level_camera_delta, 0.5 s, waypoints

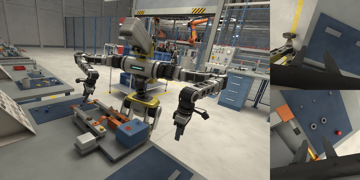R -332 467 1035, -36 90 23, -45 -39 80, 38. L 256 421 594, 0 100 0, -58 0 -82, 45. Base. Camera 588, 3 34 94, 99 -10 0

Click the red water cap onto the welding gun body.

R460549614468584478500 L500499501499500499500 B500500500
